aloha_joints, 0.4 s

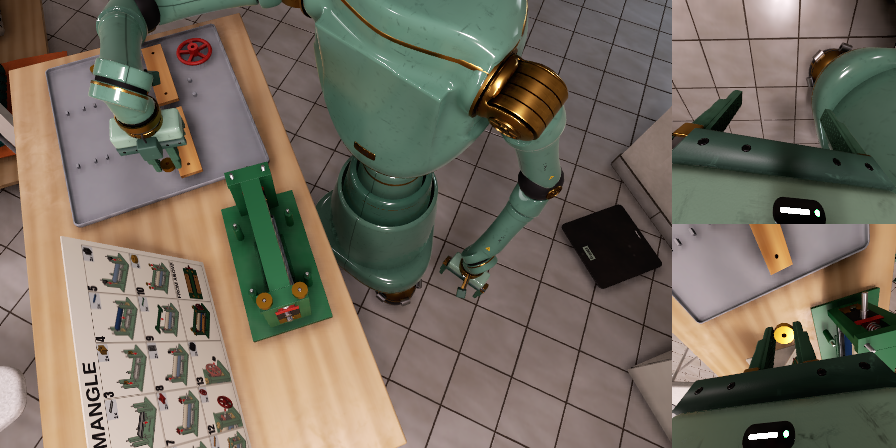R joints 89 43 -66 104 140 -139 -120, 488 -219 1031, 1 -1 -100, -79 62 -1, 25. L joints -18 20 -17 57 28 -30 14, 75 343 423, 1 0 -100, 0 -100 0, 110. Torso joints 299. Base. Camera 645 316 1765, -32 -26 -91, -64 77 1
[-0.309, 0.353, -0.302, 0.987, 0.495, -0.525, 0.239, 1.00, 1.561, 0.756, -1.156, 1.812, 2.447, -2.429, -2.096, 0.23, 0.299, 0.000, 0.000, 0.000]

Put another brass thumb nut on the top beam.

[-0.310, 0.354, -0.301, 0.990, 0.494, -0.527, 0.241, 1.00, 1.656, 0.666, -1.207, 1.888, 2.550, -2.434, -2.475, 0.00, 0.299, 0.000, 0.000, 0.000]
